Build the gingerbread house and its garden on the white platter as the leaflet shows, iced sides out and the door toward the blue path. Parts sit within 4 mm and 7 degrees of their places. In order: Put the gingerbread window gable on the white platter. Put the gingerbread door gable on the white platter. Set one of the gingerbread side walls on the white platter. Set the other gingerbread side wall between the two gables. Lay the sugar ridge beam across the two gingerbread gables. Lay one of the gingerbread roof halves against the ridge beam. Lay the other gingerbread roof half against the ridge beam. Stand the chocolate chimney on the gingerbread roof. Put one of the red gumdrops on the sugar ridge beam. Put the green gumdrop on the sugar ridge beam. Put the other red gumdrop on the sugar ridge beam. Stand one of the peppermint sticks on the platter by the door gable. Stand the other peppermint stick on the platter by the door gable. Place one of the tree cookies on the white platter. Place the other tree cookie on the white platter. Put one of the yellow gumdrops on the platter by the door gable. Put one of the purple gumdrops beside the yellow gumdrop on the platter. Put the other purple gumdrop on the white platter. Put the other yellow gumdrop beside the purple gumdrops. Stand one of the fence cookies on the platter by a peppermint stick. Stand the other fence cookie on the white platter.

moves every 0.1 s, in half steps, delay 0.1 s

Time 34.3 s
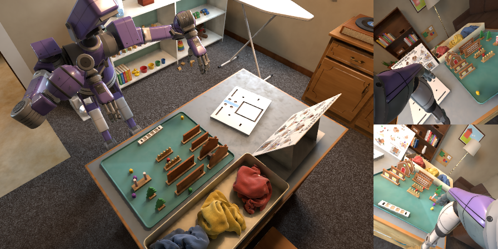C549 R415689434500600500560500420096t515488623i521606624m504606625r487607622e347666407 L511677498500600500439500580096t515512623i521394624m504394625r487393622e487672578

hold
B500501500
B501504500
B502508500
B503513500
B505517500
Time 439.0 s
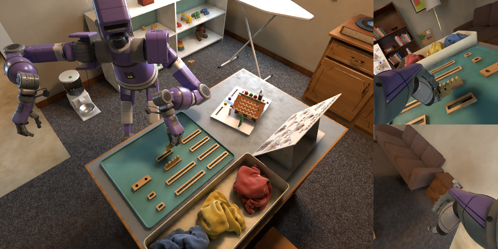C549 R327705418500600500458500409033t515522625i524571626m506571625r490540566e292663502 L483728416492598482433508574003t515463624i524445625m506446626r490458556e520717491

L587492528e557452572
L587492528500496498500
L588492533498496498500
L587494538499496496500
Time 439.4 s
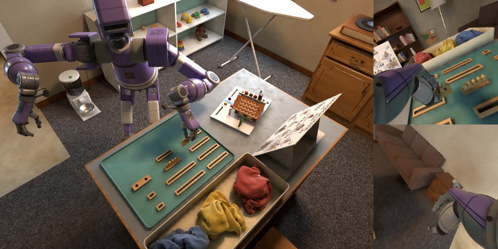C549 R327705418500600500458500409033t515522625i524571626m506571625r490540566e292663502 L504726422494598482431509572003t515463624i524445625m506446626r490457556e531707507

L582496546
L580496556498496498500
L575498565498494498500
L570500570
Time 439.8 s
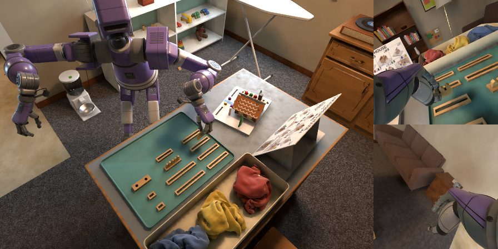C549 R327705418500600500458500409033t515522625i524571626m506571625r490540566e292663502 L521725432495598480430511570003t515463624i524445625m506446626r490457556e533704526

L565500575501496496500
L556502580501496496500
L547502585501496496500t501485495i498508497
L540500588498496498500
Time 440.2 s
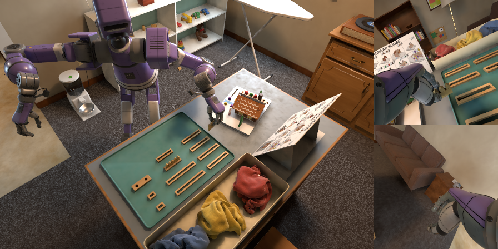C549 R327705418500600500458500409033t515522625i524571626m506571625r490540566e292663502 L535725448498598480428512568003t515463624i524445625m506446626r490457556e524710544

L536498589498496498500
L536498589500496498500
L536500587500496498500
L537504585
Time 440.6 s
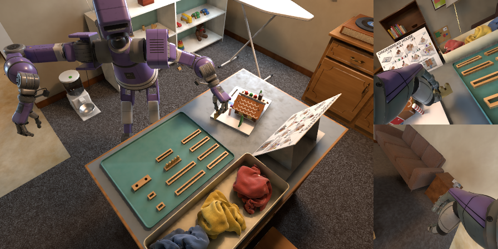C549 R327705418500600500458500409033t515522625i524571626m506571625r490540566e292663502 L543725467500598479426514566003t515463624i523445625m506446626r490457556e511711561

L537504585500496498500
L540504588498494498500
L540504588498494498500
L540506588499494496500
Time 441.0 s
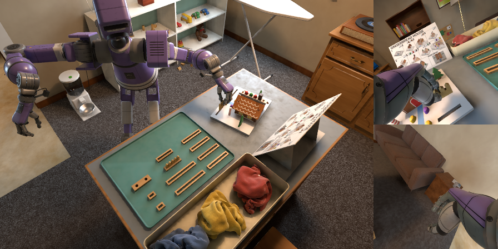C549 R327705418500600500458500409033t515522625i524571626m506571625r490540566e292663502 L551725485502598478425516564003t515463624i523445625m506446626r490457556e498709573

L539508585499494496500
L539508585499494496500t500484494
L541508586499494496500
L543510584499492496500
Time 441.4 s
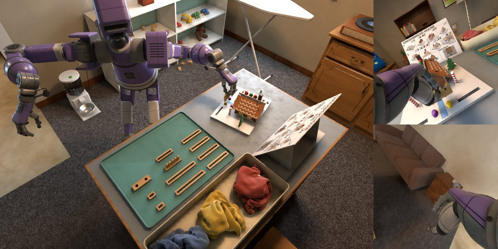C549 R327705418500600500458500409033t515522625i524571626m506571625r490540566e292663502 L560727504505597477423519561003t515463624i523445625m506446626r490457556e488706580

L543516574
L544524564500496498500
L539532549500496498500
L525534532
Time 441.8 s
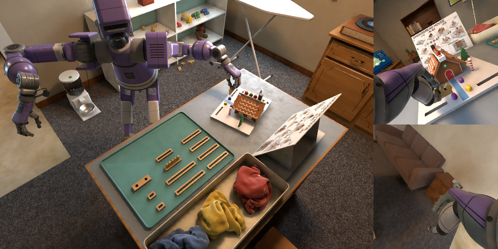C549 R327705418500600500458500409033t515522625i524571626m506571625r490540566e292663502 L569730520508597477421521557003t515463624i523445625m506446626r490457556e484704582

L513532518500498500500
L505524507
L502514500
hold
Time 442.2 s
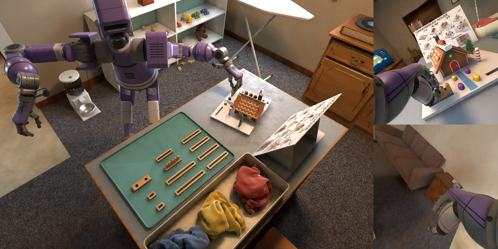C549 R327705418500600500458500409033t515522625i524571626m506571625r490540566e292663502 L573736525509597476420521556003t515463624i523445625m506446626r490457556e484706581

hold
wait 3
L500500498500502500500
L502498498502504500500
L502500498504504501500
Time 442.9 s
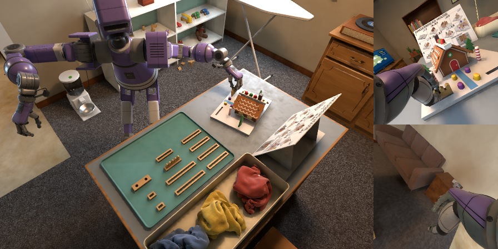C549 R327705418500600500458500409033t515522625i524571626m506571625r490540566e292663502 L573737524509597477420521556003t515463624i523445625m506446626r490457556e484706581

hold
L500502500
L500502500
hold
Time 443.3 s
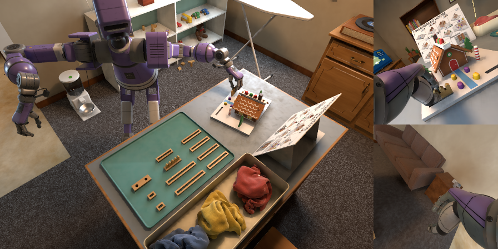C549 R327705418500600500458500409033t515522625i524571626m506571625r490540566e292663502 L574737524508597478421520558003t515463624i523445625m506446626r490457556e485705581

L498502500
L496502501
hold
L498500500500500502500
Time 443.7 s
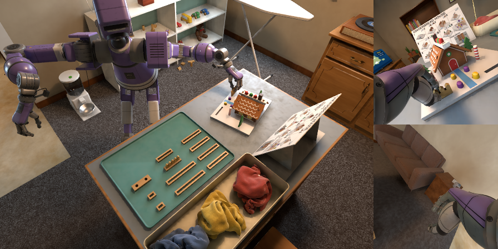C549 R327705418500600500458500409033t515522625i524571626m506571625r490540566e292663502 L573738524508597478421520558003t515463624i523445625m506446626r490457556e485706581

hold
L500502500501500504500
L500502500503500507500
L502502500503500507500
